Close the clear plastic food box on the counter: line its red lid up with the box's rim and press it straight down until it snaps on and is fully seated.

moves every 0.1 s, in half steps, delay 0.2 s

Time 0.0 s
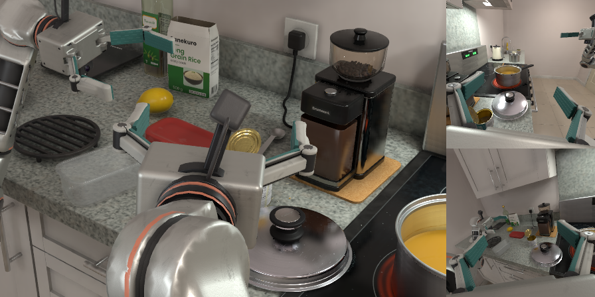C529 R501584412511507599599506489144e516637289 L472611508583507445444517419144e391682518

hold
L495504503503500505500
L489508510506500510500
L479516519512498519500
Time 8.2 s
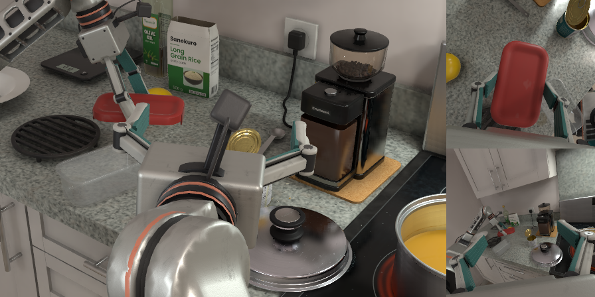C529 R501584412511507599599506489144e516637290 L460653560538592498500498400097e373642533

L440504467494452499500e446524470
L440502467496452499500e440520467
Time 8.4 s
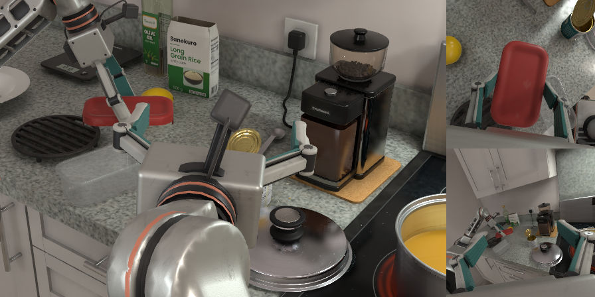C529 R501584412511507599599506489144e516637290 L455653557539592502514497401097e369645531

L440502467496452499500e446516468
L442502467496454499500e450514469
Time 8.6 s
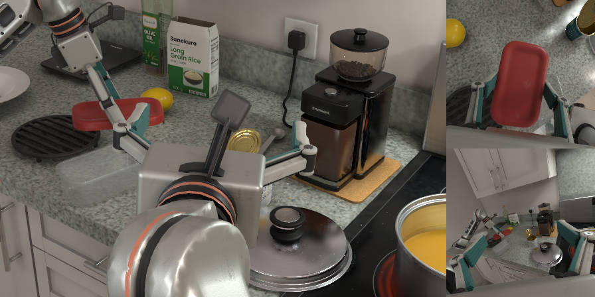C529 R501584412511507599599506489144e516637290 L451653554539592507527495404097e364647528

L444504469496456499500e450510469
L449502473496460499500e454508470
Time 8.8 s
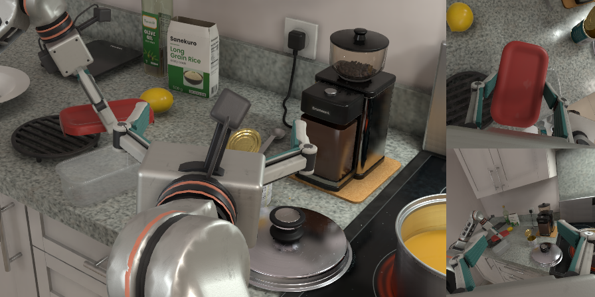C529 R501584412511507599599506489144e516637289 L446653551538592511540495408097e360648525

L454502476496464499500e463506474
L464500481496470499500e468506478
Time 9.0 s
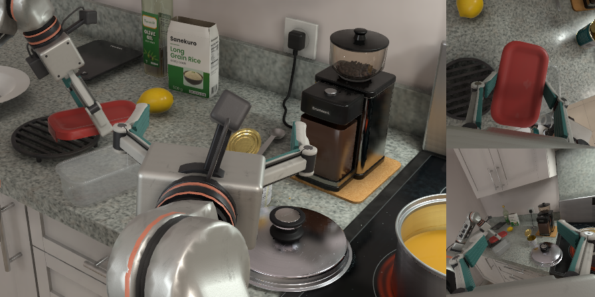C529 R501584412511507599599506489144e516637290 L442654549537592515550494414097e356649523

L473502485498478500500e477500484
L484500490500486500500e486496490
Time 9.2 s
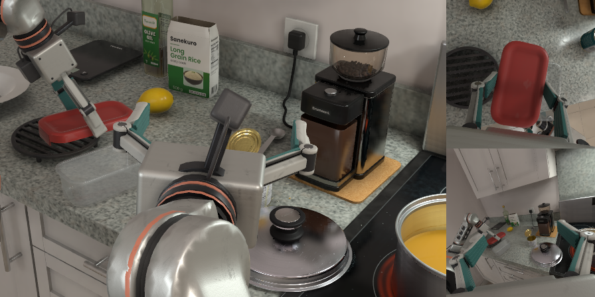C529 R501583412511507599599506489144e516637290 L438654547536592518558492419097e354650521

Le493496496
hold
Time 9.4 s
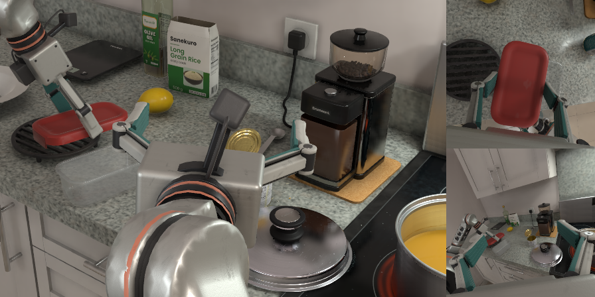C529 R501584412511507599599506489144e516637289 L436654546535592519562492422097e352650519

hold
hold
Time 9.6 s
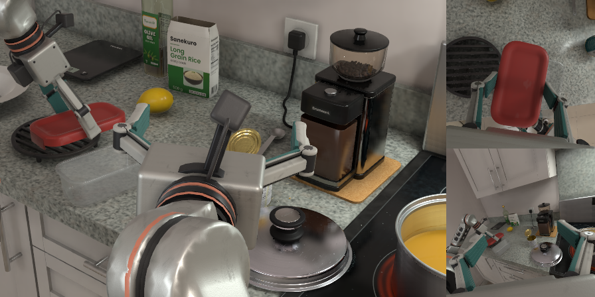C529 R501584412511507599599506489144e516637290 L436654546535592520563493423097e352650519

hold
L510504486498500500500
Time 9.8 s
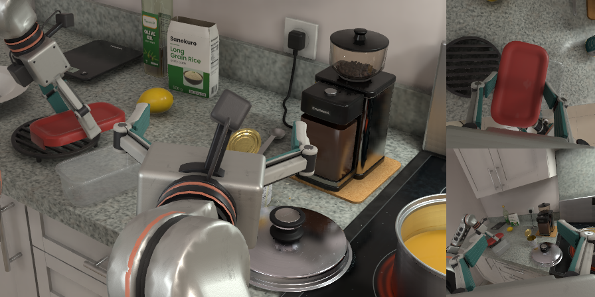C529 R501584412511507599599506489144e516637290 L436653546535592520563493423097e352649519

L519508472
L532512454
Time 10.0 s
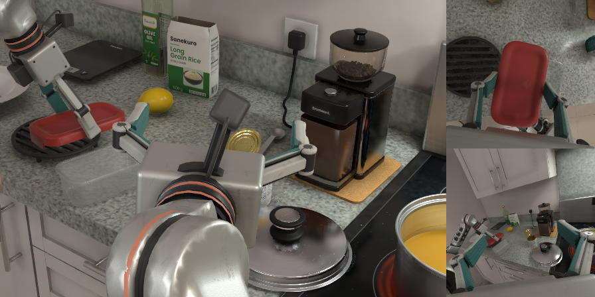C529 R501583412511507599599506489144e516637290 L436654546535592520563492423097e352650519

L538514446498502500500e518502511
L541516442e516498512
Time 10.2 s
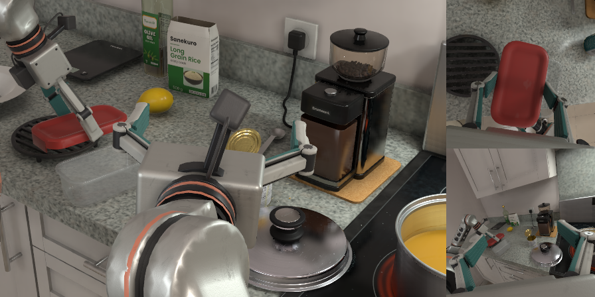C529 R501584412511507599599506489144e516637290 L438654542535592519563492423097e353650520

L538518446e514498510
L531520456
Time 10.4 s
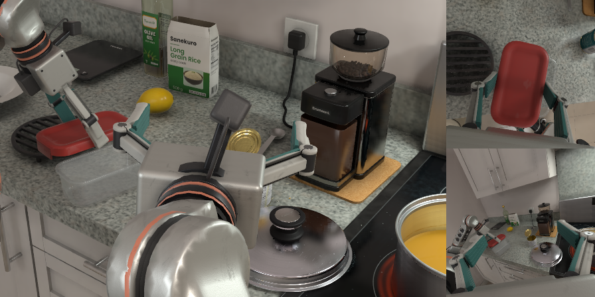C529 R501583412511507599599506489144e516637290 L442656538535592519563492423097e354650521

L525520467
L518520478
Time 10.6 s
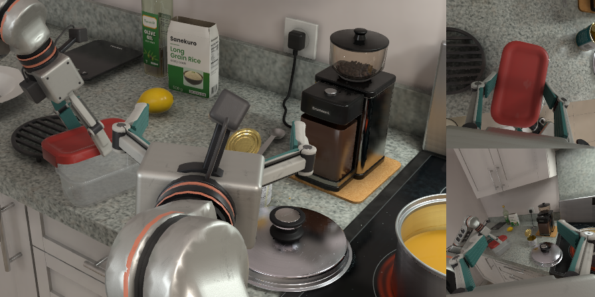C529 R501583412511507599599506489144e515637289 L445657534535592519563492423097e356650522

L512520484
L512516495
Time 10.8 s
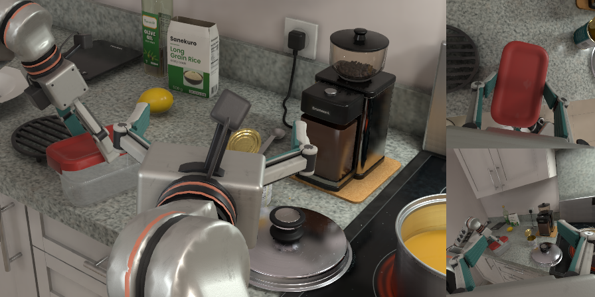C529 R501584412511507599599506489144e515637289 L446659531535592518563491423097e357650522

L512510501
hold
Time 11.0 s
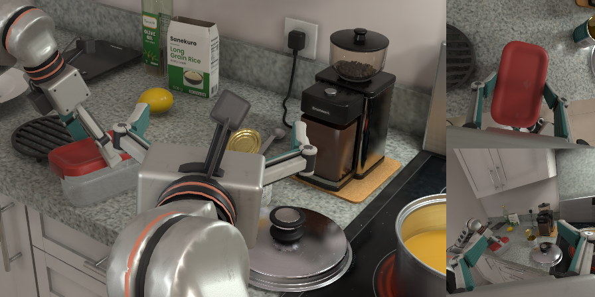C529 R501584412511507599599506489144e515637289 L447661531535592518563491423097e357651522

L508502502
L502504500
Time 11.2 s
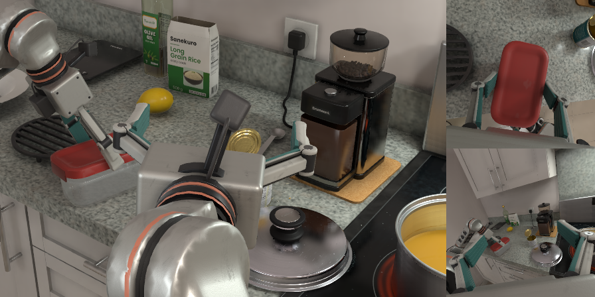C529 R501584412511507599599506489144e515637289 L448661531535592518563491423097e357651522

L500508498500500498500
L501508496
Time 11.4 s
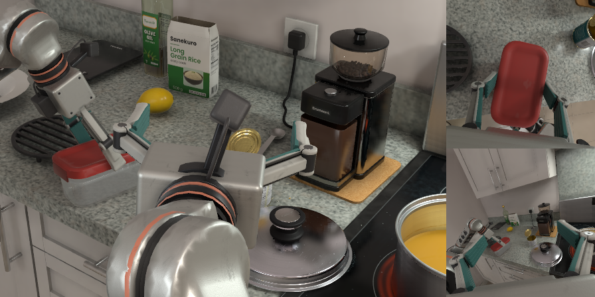C529 R501584412511507599599506489144e515637289 L449661531535592518563491423097e358651523

L504506493
L506504493
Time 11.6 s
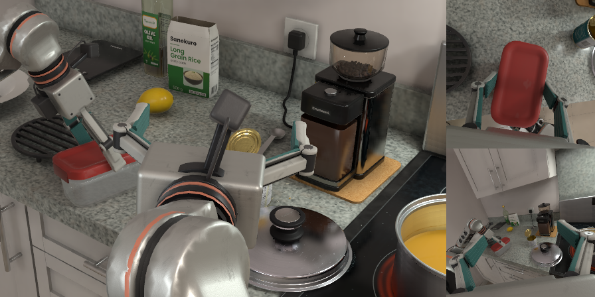C529 R501584412511507599599506489144e515637289 L449662531536592518563491423097e357652522

L506504493501500502500
L503504497505500505500
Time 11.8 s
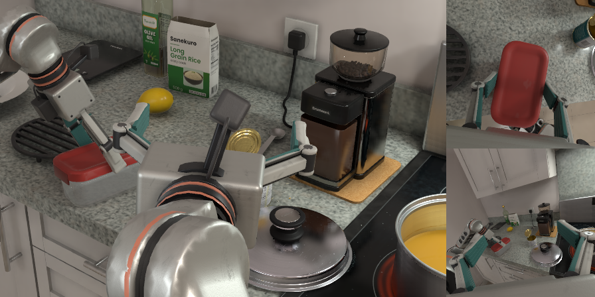C529 R501584412511507599599506489144e515637289 L449662530536592518563491423097e357652522

L500504498509500506500
L500506498508500508500
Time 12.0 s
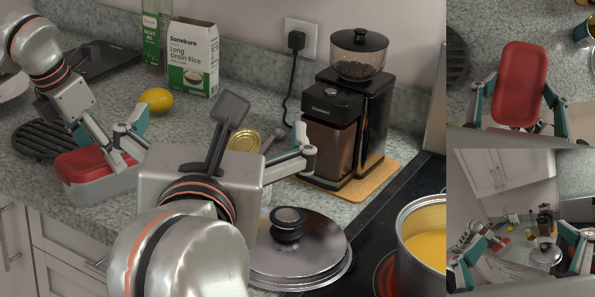C529 R501584412511507599599506489144e515637289 L449663530535592519563492422097e358651523

L500508500509500506500
hold
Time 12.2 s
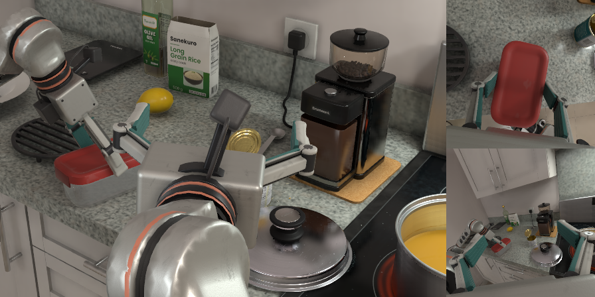C529 R501584412511507599599506489144e515637289 L449663530533592521563496422097e358650523

hold
hold
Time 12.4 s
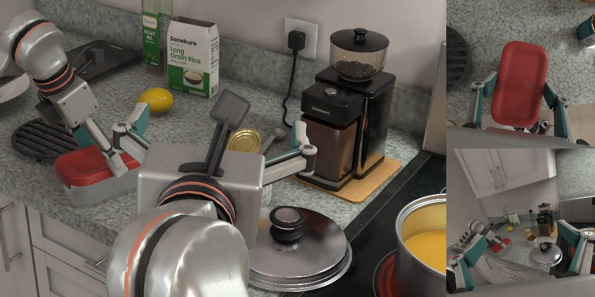C529 R501584412511507599599506489144e515637289 L449664530531592523563498422097e358649524

hold
L500504500
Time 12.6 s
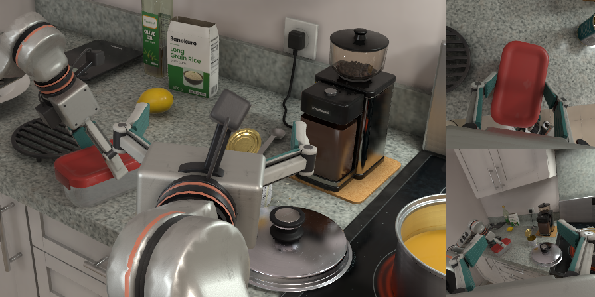C529 R501584412511507599599506489144e515637289 L449664530531592524563499422097e358649524

L500510500
L500514500
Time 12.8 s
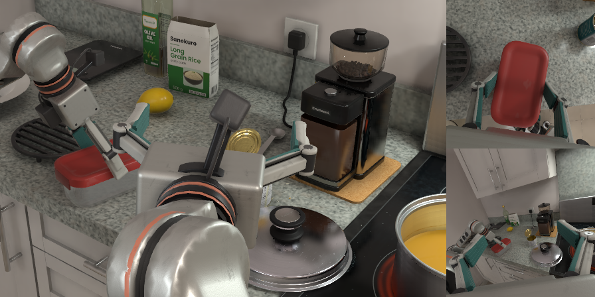C529 R501584412511507599599506489144e515637289 L449664530531592524563499422097e358649524

L500518500
L500520500500500502500
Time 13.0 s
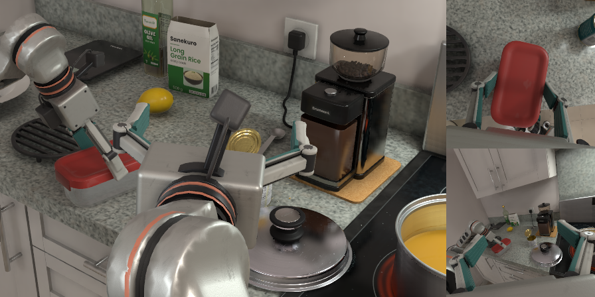C529 R501583411511507599599506489144e515637289 L449665530532592524563498422097e358650523

L500516500
hold
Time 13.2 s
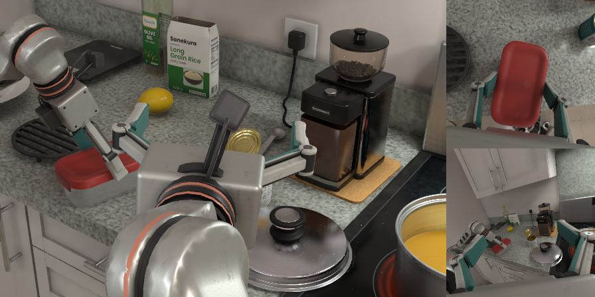C529 R501583411511507599599506489144e515637289 L449665530532592524563498422097e358650523

hold
hold
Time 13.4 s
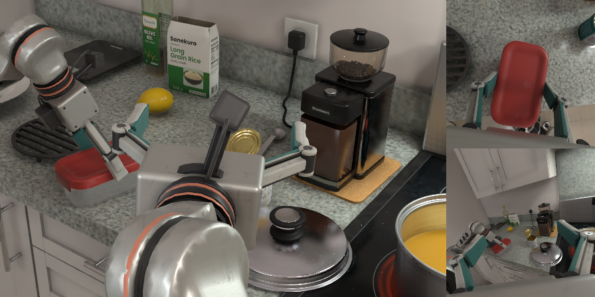C529 R501584411511507599599506489144e515637289 L449665530532592524563498422097e358650523

hold
L500510500500500502531
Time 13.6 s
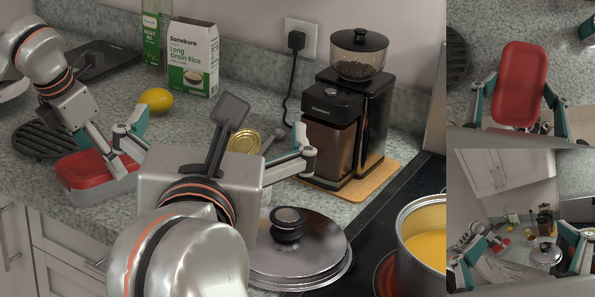C529 R501584411511507599599506489144e515637289 L449665530532592524563498422097e358650523

L500504500
L500500500
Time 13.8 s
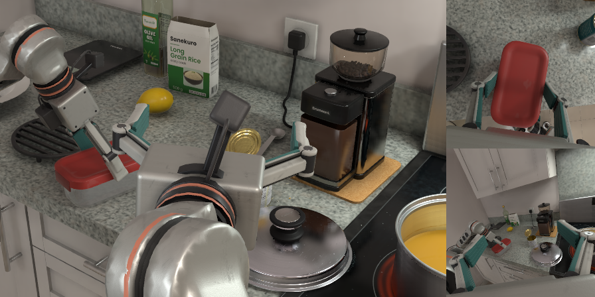C529 R501584411511507599599506489144e515637289 L449665530532592524563498422097e358650523

L500494500
L500468500
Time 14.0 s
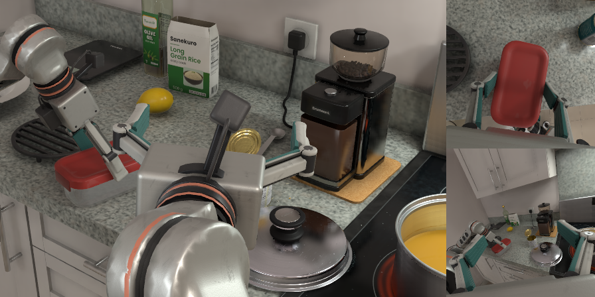C529 R501584412511507599599506489144e515637289 L449666530531592523563498422115e358650523

L499444498
L497416495
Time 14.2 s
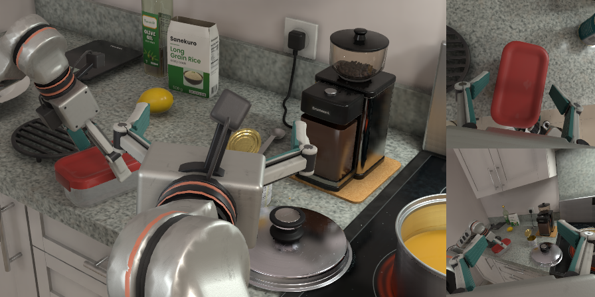C529 R501583412511507599599506489144e515637289 L449664530531592523563498422128e358649524

L493398486
L489394477
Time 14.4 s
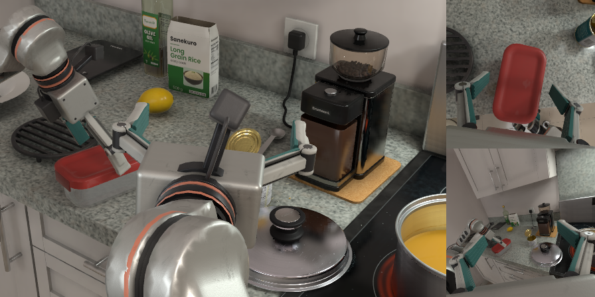C529 R501583412511507599599506489144e515637289 L449658530531592524563499422128e360645526

L485402469
L485418469
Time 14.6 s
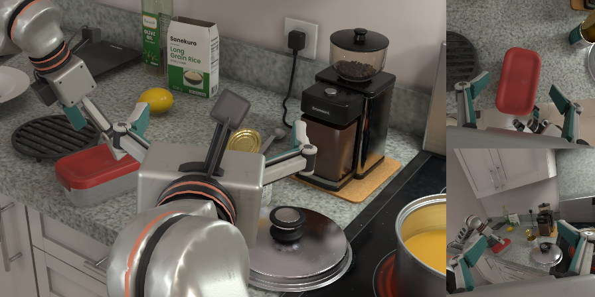C529 R501583412511507599599506489144e515637289 L448649528532592524563499422128e363640529

L486436472
L490458481
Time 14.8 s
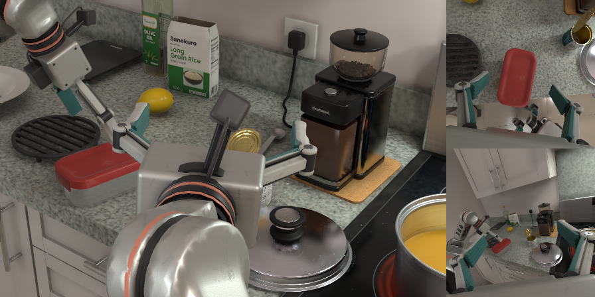C529 R501584412511507599599506489144e515637289 L447642526532592524563499422128e365635530

hold
hold
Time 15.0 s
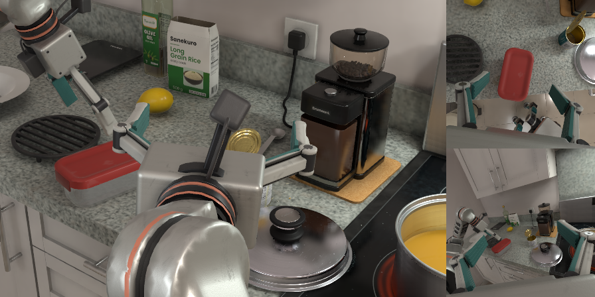C529 R501584412511507599599506489144e515637289 L446637524532592524563499422128e366632531

hold
hold
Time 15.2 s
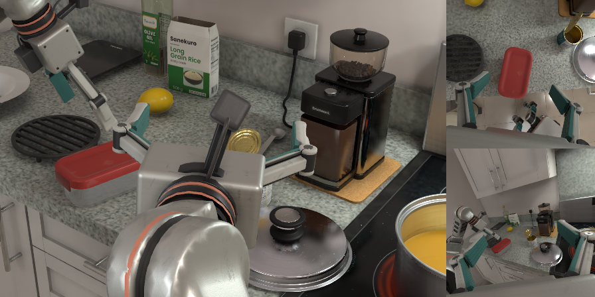C529 R501584412511507599599506489144e515637289 L446636523531592524563499422128e366631532

hold
hold
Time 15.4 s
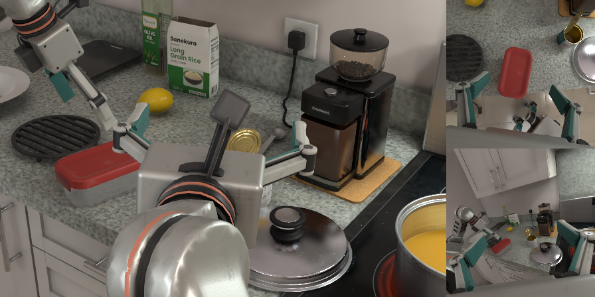C529 R501584412511507599599506489144e515637289 L446636523531592524563499422128e366631532

hold
hold
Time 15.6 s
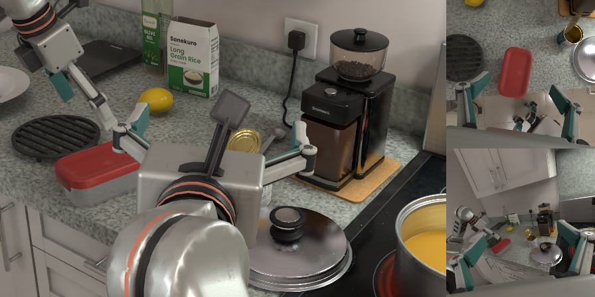C529 R501584412511507599599506489144e515637289 L446636523531592524563499422128e366631532

hold
hold
